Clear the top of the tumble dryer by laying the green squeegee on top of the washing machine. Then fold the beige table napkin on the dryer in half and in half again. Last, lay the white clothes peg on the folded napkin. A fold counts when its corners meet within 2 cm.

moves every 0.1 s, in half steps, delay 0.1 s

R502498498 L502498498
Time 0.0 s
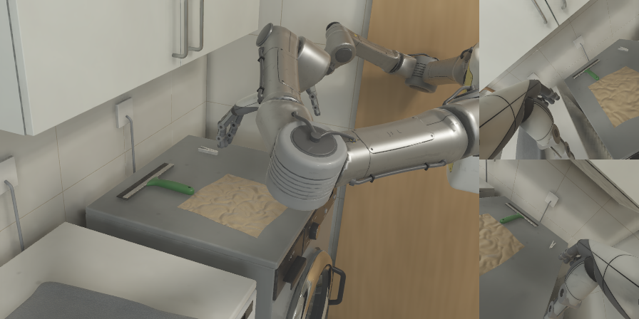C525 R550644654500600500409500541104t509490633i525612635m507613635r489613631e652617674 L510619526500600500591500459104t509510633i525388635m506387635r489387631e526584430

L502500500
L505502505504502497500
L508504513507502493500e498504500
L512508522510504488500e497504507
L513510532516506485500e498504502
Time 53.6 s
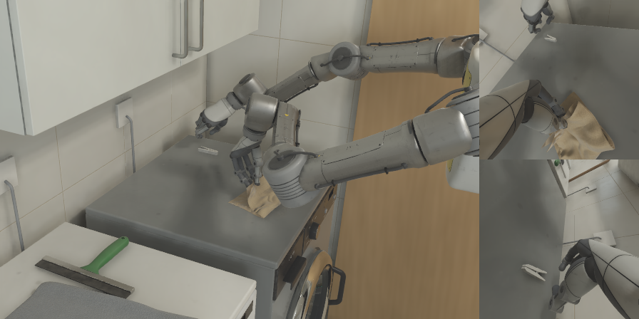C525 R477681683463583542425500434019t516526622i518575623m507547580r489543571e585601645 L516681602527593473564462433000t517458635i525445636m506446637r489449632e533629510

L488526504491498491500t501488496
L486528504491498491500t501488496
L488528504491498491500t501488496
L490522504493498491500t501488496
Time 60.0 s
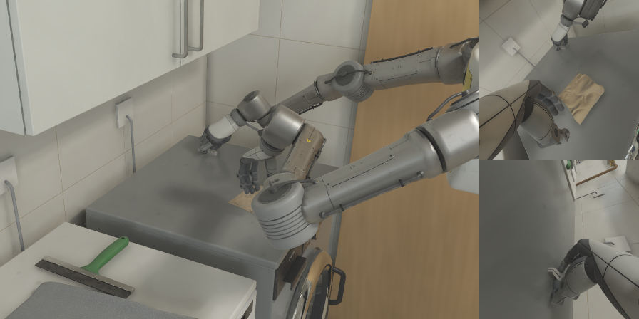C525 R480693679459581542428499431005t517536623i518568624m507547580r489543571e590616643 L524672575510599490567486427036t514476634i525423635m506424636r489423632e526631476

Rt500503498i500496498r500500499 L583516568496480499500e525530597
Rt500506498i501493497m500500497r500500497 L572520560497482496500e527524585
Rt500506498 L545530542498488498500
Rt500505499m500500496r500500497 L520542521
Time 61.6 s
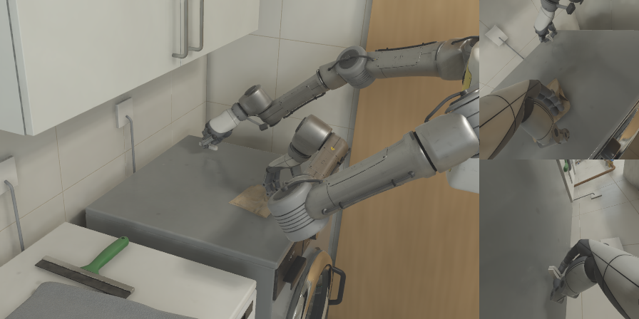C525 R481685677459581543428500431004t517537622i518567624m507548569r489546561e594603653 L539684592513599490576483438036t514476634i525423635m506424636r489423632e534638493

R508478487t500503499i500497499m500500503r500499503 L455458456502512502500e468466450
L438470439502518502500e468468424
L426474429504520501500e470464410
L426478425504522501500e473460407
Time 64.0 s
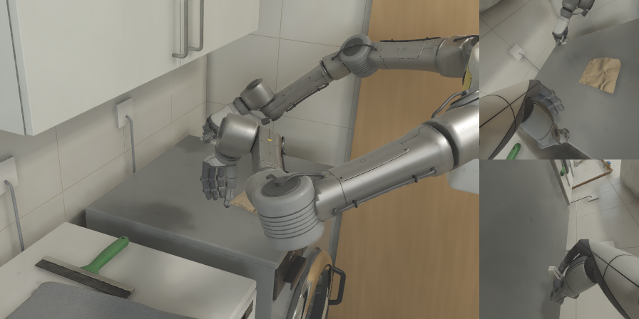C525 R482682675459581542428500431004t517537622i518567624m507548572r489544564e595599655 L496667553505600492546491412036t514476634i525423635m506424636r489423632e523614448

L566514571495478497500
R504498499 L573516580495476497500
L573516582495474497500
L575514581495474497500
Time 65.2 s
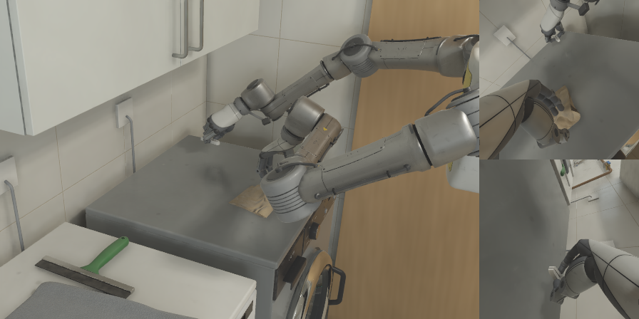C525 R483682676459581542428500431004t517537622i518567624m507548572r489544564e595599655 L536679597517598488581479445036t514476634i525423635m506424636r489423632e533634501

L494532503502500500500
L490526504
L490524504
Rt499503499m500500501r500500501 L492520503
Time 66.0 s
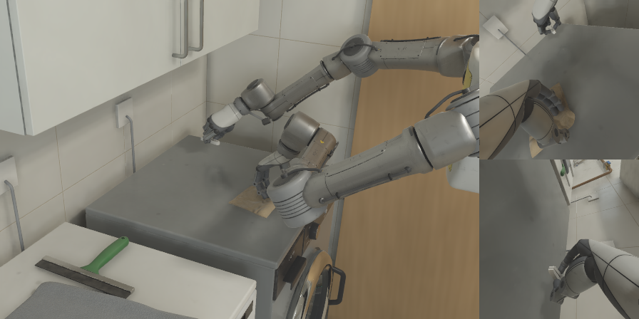C525 R482682676459581542428500431004t517537622i518567624m507548573r489545565e595599655 L533689599517598489581479445036t514476634i525423635m506424636r489423632e535637502

Rt499503499
hold
hold
Rt499503499 L501498496
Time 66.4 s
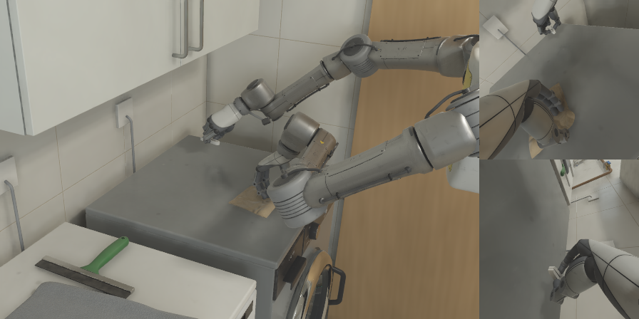C525 R482682676459581542428500431004t517537622i518567624m507548573r489545565e595599655 L533689599517598489581479445036t514476634i524423636m506424636r489423632e535637502

Rt499503499
Rt499503499 L501498496
Rt499503499 Li501501499
Rt499502499
Rt499502499
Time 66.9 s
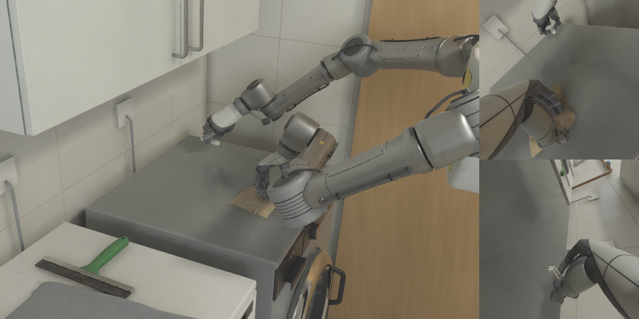C525 R482682676459581542428500431004t517537622i518567624m507548573r489545565e595599655 L533689599517598489581479445036t514476634i525424635m506424636r489423632e535637501

Rt499503499
R509498482t499503500 L500484498
R518496463500504500500t499503500 L499462496i500499500
R531496439500506500500t499503499 L492448487500502500500e479474493
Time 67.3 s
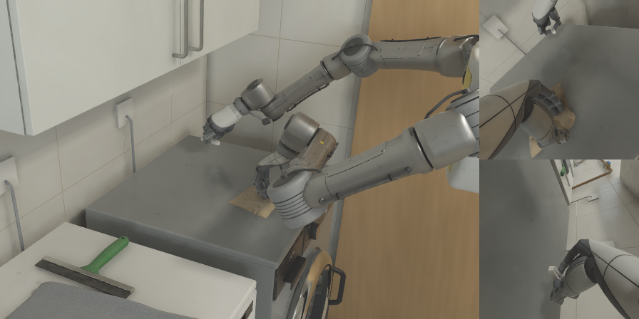C525 R483682674459581542428500431004t517537622i518567624m507548573r489545565e597599657 L533687599517598489581479445036t514476634i525424635m506424636r489423632e534636501

R540494417500508500500t499503499 L482448473500508502500e472470476
R545494402500510500500t499503499 L464456449502514502500e467470444
R546492394500510500500t499503499i501496498 L448466425505520503500e466472414
R548494393500510500500t499504499i501495498r500500499 L436474411505524503500
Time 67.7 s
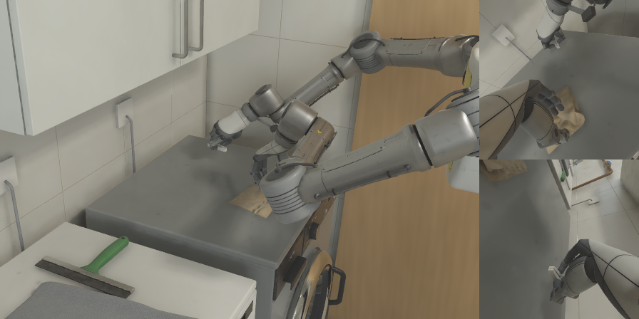C525 R491681657462581545423500436004t517537622i518567624m507548573r489545565e606599663 L528677592515598489577481439036t514476634i525423635m506424636r489423632e528630490

R546494394500510500500t499504499m500500499 L433476407505526503500
R548494395500510500500t499505499i501494498m500500498r500501498 L433474407505526503500
R549494397500510500500t499506498m500500497r500501498e489510492 L435476409505524503500
R548496395500510500500t499506498m500500497r500501497 L433474407505524503500
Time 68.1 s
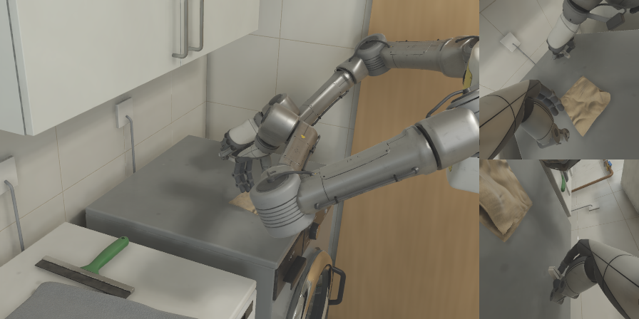C525 R501680635465581547419500442004t517537622i518566624m507548572r489545564e608601664 L514672574510599490565486426036t514476634i525423635m506424636r489423632e523624468

R546494396500510500500t499506498i501494497m500501497 L433476407505526503500
R546494396500510498500t499505498r500501498 L435476409505526503500e498444409
R547496398500510498500t499505498 L438476415503524504500
R542502408502510500500t499505499m500500499 L451478431503518504500
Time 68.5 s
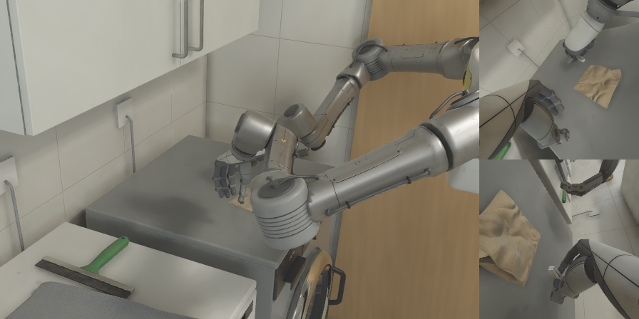C525 R510679614469581550415500448004t518537622i519566623m507549568r489546561e604605660 L500668555506599492551490414036t514476634i525423635m506424636r489423632e523613448

R537512423502508500500t499505499e470532466 L464486451502512502500
R531526439t499506499e477532469 L482492473502508500500
R525536452t499506499 L492496489
R520538462t499504499i500496499
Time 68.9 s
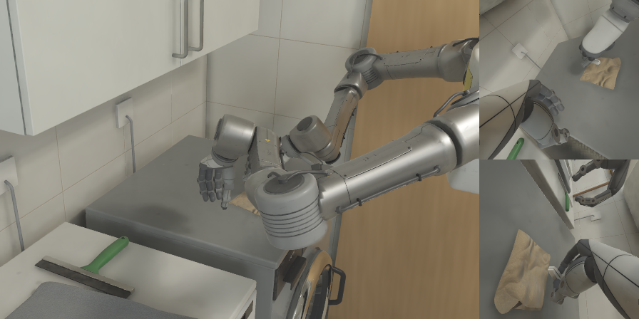C525 R517683599472581552412500452004t517537622i519566623m507549568r489547560e600613654 L492665546504600493543492410036t514476634i525423635m506424636r489423632e524609441

R514534474t499502499i500498499m500500502r500499501
R510530484t499503499m500499504r500499503 L504496501
R505524495t499503499r500499503
R504514499t499503499m500499503r500499503
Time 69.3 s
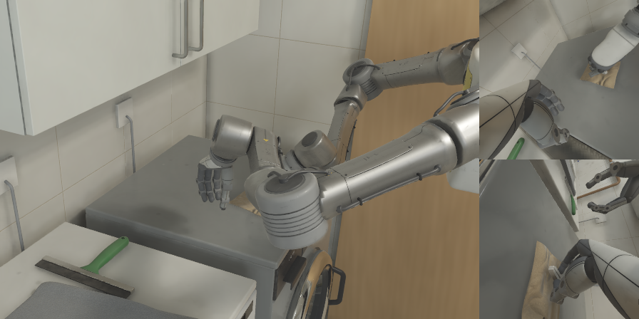C525 R519690594472581552412500452004t517537623i518567623m507548571r489546562e600619651 L492665546504600493543492410036t514476634i525423635m506424636r489423632e524609441

Rt499503499
Rt499503499
R502498502t499503499m500500501
Rt499503499
Rt499503499
Rt499503499
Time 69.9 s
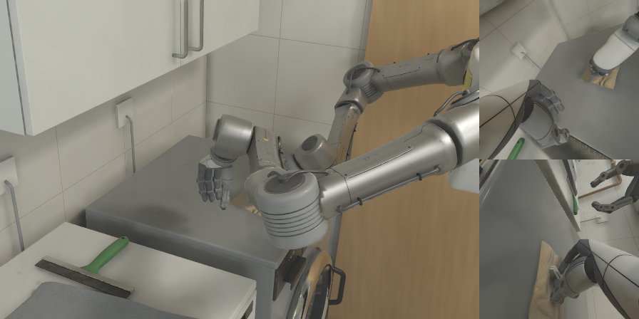C525 R520691594472581552413500452004t517537622i518567623m507547573r489545565e600619651 L492665546504600493543492410036t514476634i525423635m506424636r489423632e524609441

R500498502t499503499r500500501 L505498503
Rt499503499
Rt499503499
Rt499503499
Rt499503499
Rt499502499i500498499
Rt500501500i500499500
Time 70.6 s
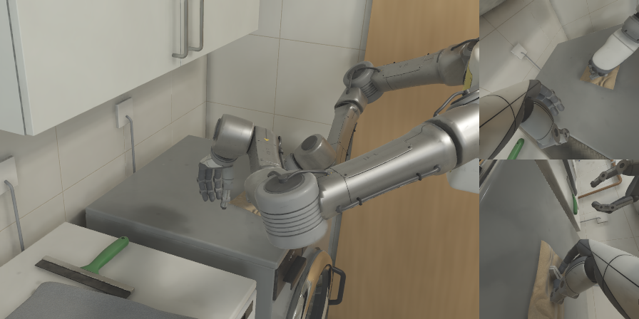C525 R519691594472581552413500452004t517537622i518567623m507547573r489545566e600619651 L493665547504600493543492410036t514476634i525423635m506424636r489423632e524609442

Rt500499500i500501500
hold
Rt500499500i500501500
Rt500499500i500501500
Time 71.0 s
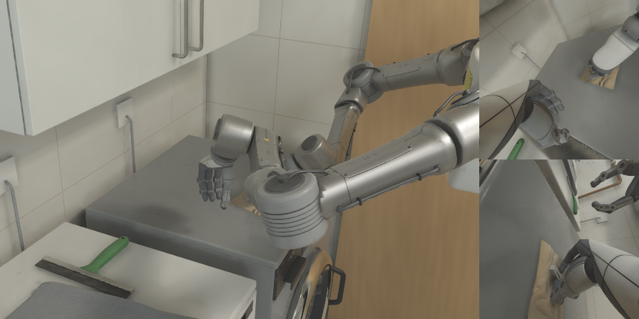C525 R519691595472581552413500452006t517536623i518568623m507547573r489545566e600619651 L493665547504600493543492410036t514476634i525423635m506424636r489423632e524609442

Rt499496500i499504500
Rt499493500i499505500m500500503r500499502
Rm500500505r500499504
Ri500501500m500500505r500499504
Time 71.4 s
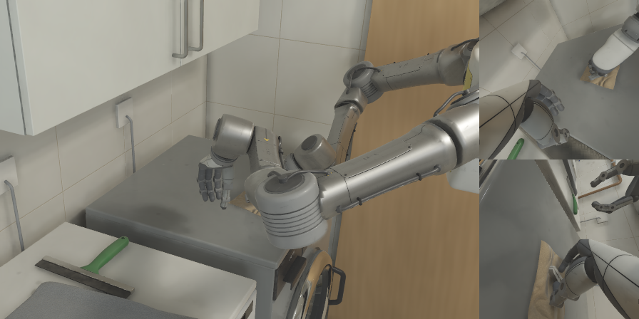C525 R519691595472581552413500452014t516530623i517573624m507547576r489544568e600619651 L493665547504600493543492410036t514476634i525423635m506424636r489423632e524609442

R502494500r500500503
R502478500m500500502r500500502
R502458502e491470509
R502444502m500500501e492460513
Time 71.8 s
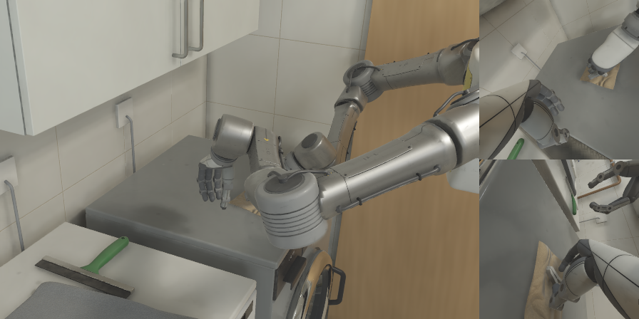C525 R519686595471581552413500452015t516529623i518573624m507547580r489544571e599616652 L493665547504600493543492410036t514476634i525423635m506424636r489423632e524609442

R503438506e494458515
R504436514e501456520
R506434525e508450527
R509430543e522442537
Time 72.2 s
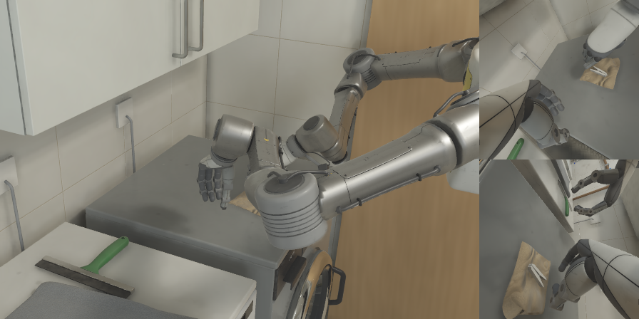C525 R520675597471581552413500451015t516529623i518573624m507547580r489544571e600607656 L493665547504600493543492410036t514476634i525423635m506424636r489423632e524609442

R509426557e531436542
R512428561e537434543
R511436555
R507450543 L502498500
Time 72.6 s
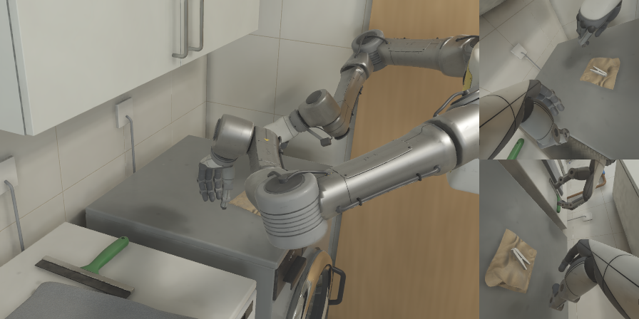C525 R522661609471581551413500451015t516529623i518573624m507547580r489544571e607594665 L493665547504600493543492410036t514476634i525423635m506424636r489423632e524609442

R504468528
R504484512
R503494504
hold
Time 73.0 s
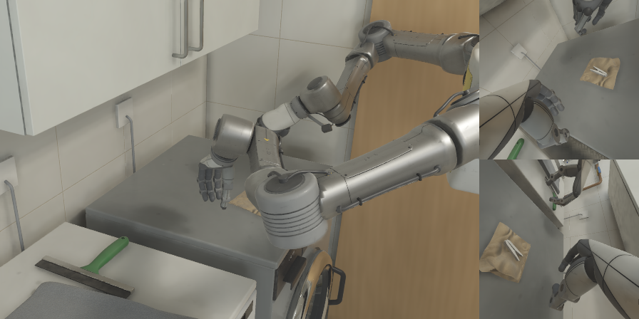C525 R522656613471581552413500451015t516529623i518573624m507547580r489544571e610591667 L493665547504600493543492410036t514476634i525423635m506424636r489423632e524609442

hold
hold
hold
hold
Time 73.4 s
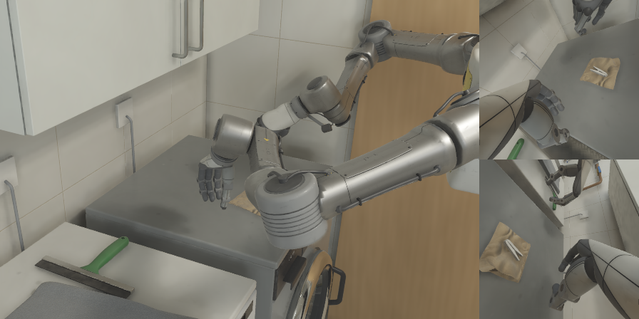C525 R522656613472581552412500452015t516529623i518573624m507547580r489544571e610591667 L493665547504600493543492410036t514476634i525423635m506424636r489423632e524609442

hold
hold
hold
hold
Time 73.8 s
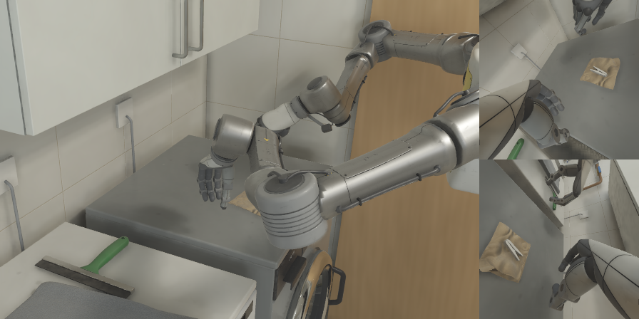C525 R522656613472581552412500452015t516529623i518573624m507547580r489544571e610591667 L493665547504600493543492410036t514476634i525423635m506424636r489423632e524609442

done
